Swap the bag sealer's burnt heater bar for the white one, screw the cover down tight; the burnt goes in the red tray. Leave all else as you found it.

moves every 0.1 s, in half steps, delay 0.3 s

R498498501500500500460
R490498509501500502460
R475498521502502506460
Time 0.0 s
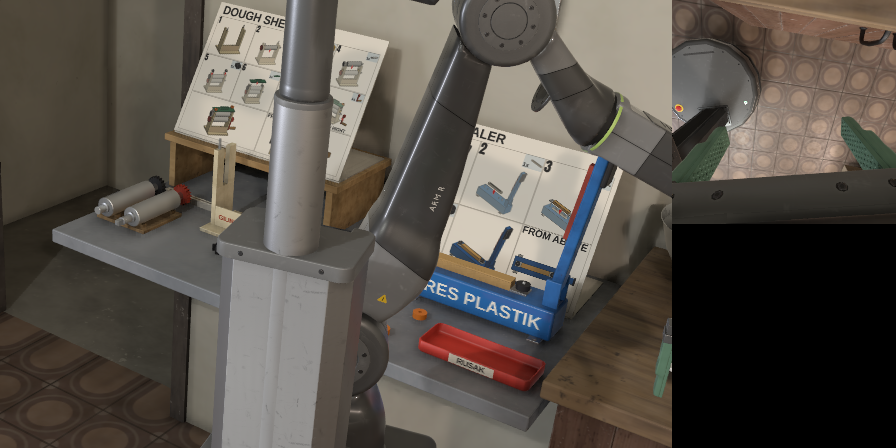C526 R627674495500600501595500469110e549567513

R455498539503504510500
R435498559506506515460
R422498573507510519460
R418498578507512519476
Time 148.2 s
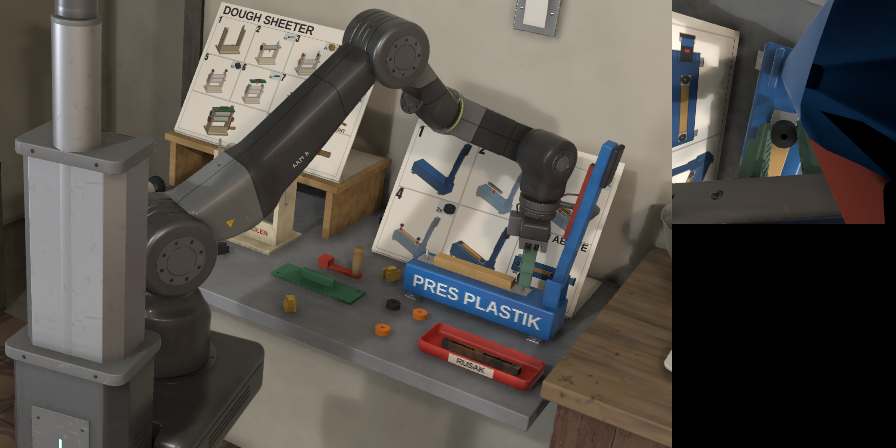C526 R604709639500600500480500402024e528605612

hold
hold
hold
R498500499
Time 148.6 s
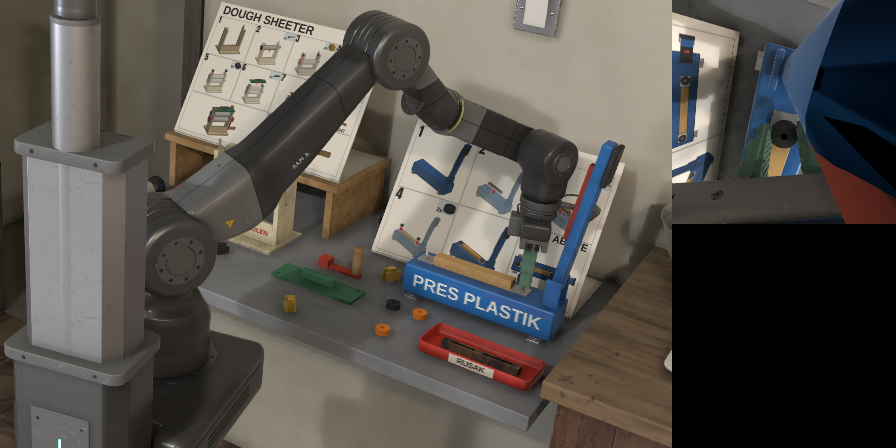C526 R604711639500600500480500402024e528605612

R498504499
R499506496
R499506496500506500500
R498504499500534500500
R498502499500564500500
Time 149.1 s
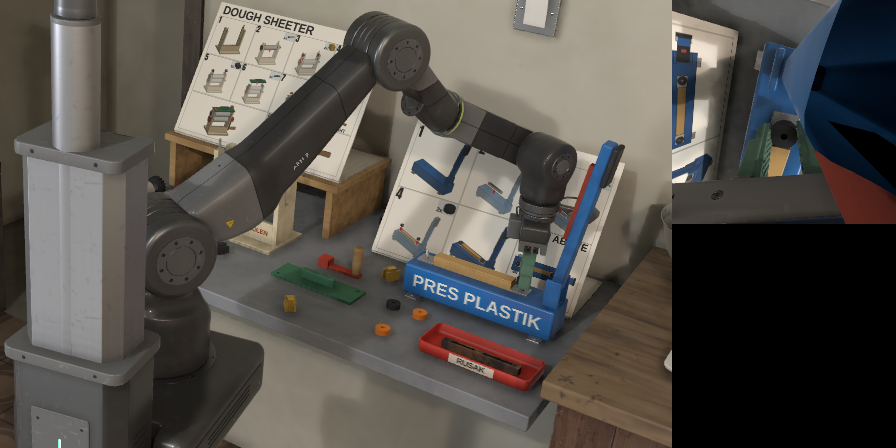C526 R604711639500600500480500402024e529606612

R497498497500578500500
R498498499500580500500
R498498499500580500500
R498498499499576498515
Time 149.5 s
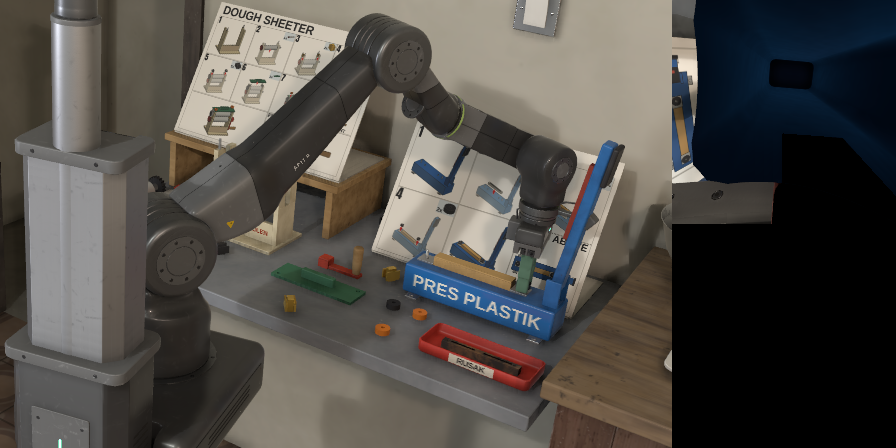C526 R604712639500600500449500414024e529606612

R498498499500550500508
R498498499500520500500
hold
R498498499500494500500
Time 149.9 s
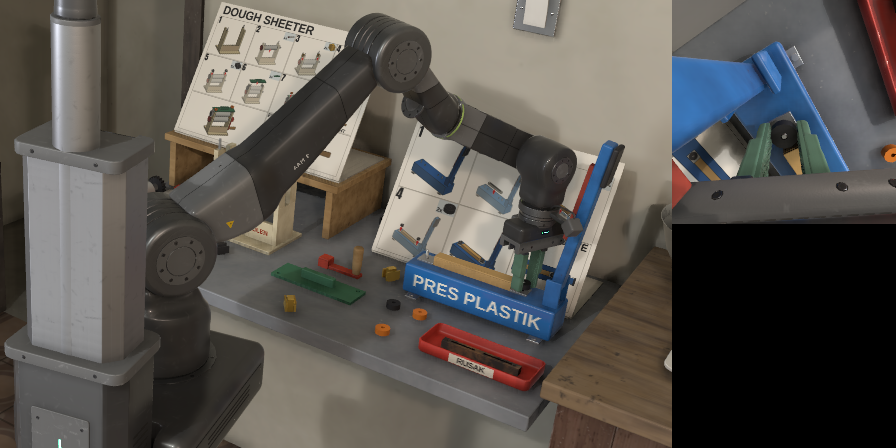C526 R604712639500600500413500451024e529606612

R498498499500458500500
R498496499500418500500
R498496501500400500500
R498496501500398500500
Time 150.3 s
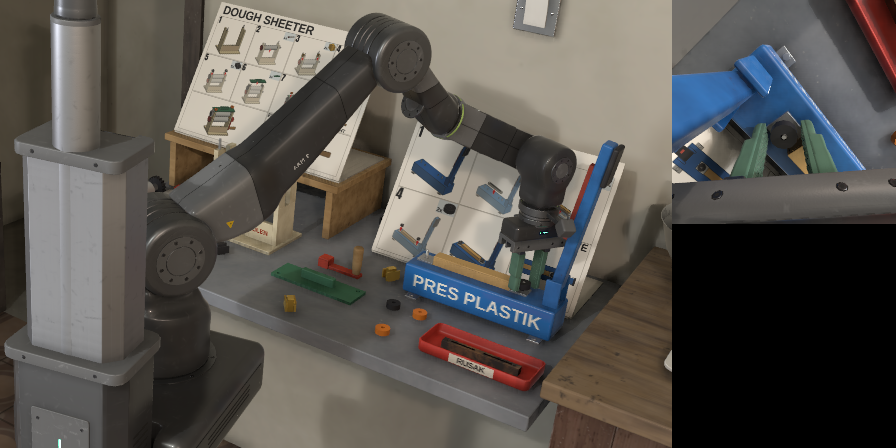C526 R604712639500600500410500457032e529606612

R498498499500400500500
R498498499502406499481
R498500499502438499500
R498498499500474500500
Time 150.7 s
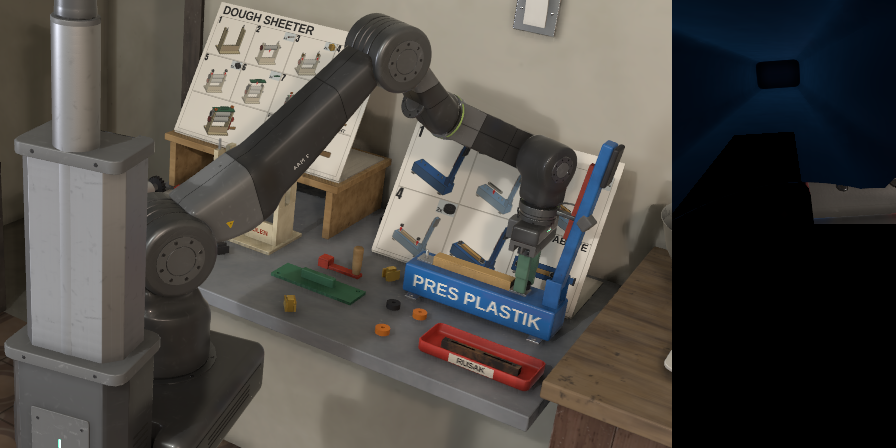C526 R604712639500600500466500406032e529606613

R498498499
R498498499500506500500
R497498497500544500500
R497498497500582500500
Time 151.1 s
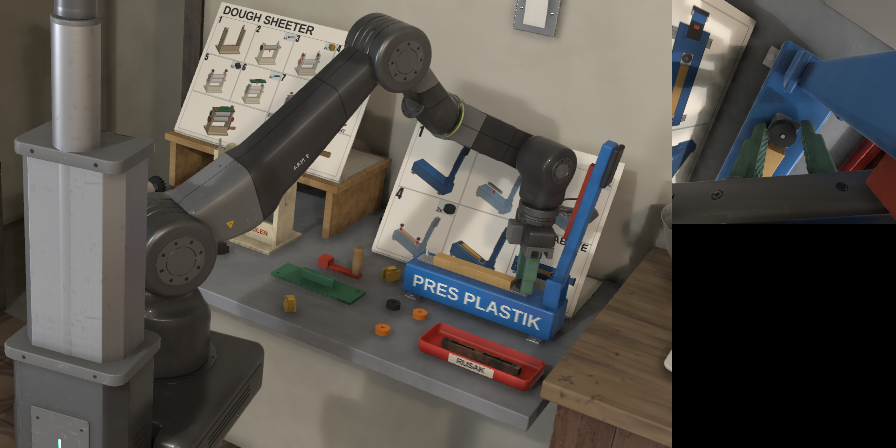C526 R604712639500600500504500400025e529606612

R497498497500598500500
R498498499498602501500
R498498499498604501500
R498498499500598500515
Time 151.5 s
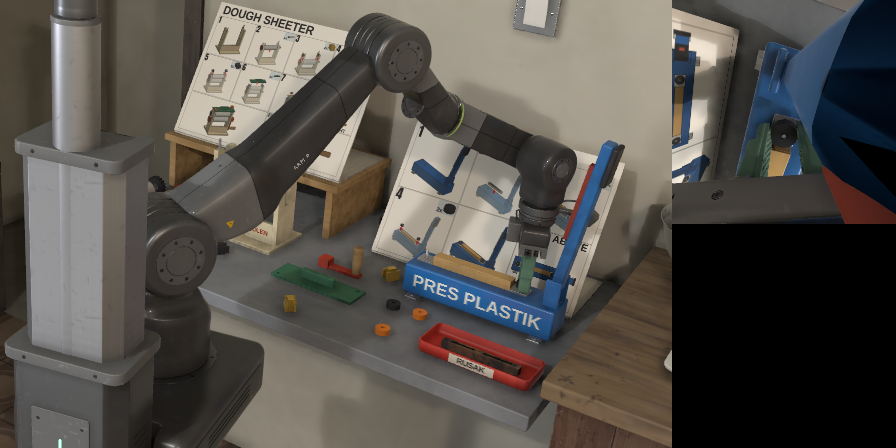C526 R604712639500600501473501404024e529606612

R498498499500562500508
R498498499498524501500
R498498499500506500500
R498498499500494500500
